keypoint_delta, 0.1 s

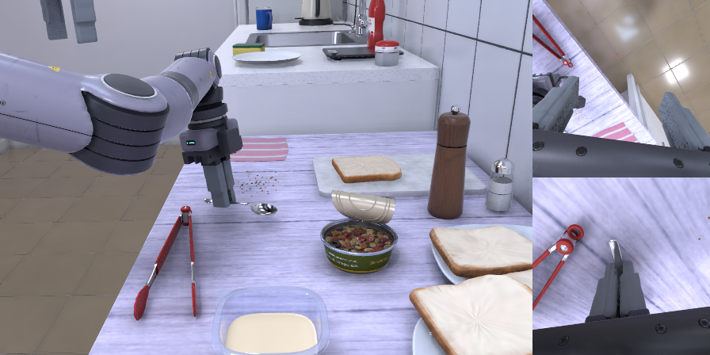R -81 326 754, 14 99 -8, 52 0 85, 7. L -303 61 799, 0 100 0, -70 0 72, 94. Camera 363, -1 36 93, 100 3 0

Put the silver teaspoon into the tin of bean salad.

R505482494502500504497500496 L500500500
